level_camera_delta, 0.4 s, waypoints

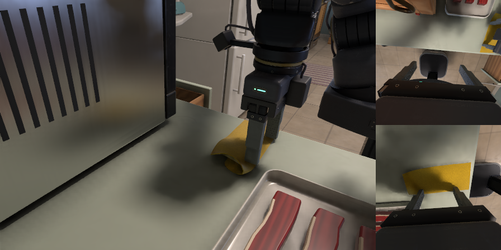R 123 233 360, 0 100 0, 56 0 83, 75. L 348 76 317, 0 100 0, -82 0 57, 110. Camera 1130, 1 49 87, 100 -2 0

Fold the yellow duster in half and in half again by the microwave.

R509505500 L500500500500500500500
